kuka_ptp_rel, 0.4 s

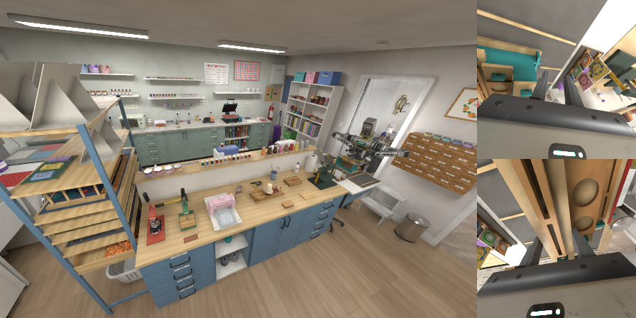R joints 104 14 -103 99 -79 61 2, 405 66 162, 5 31 -95, -99 17 0, 56. L joints 120 63 -120 115 -82 51 -42, 466 208 192, 35 -35 -87, 93 5 36, 30. Torso joints 475. Base. Camera 2803 784 1199, -50 -71 -49, -84 55 5

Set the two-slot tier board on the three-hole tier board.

R: PTP_REL {A1 -0.12, A2 0.05, A3 -0.02, A4 -0.04, A5 -0.03, A6 -0.14, A7 -0.06}
R: GRIP(67.2)
L: PTP_REL {A1 0.25, A2 -0.20, A3 -0.01, A4 0.16, A5 -0.14, A6 0.34, A7 0.68}
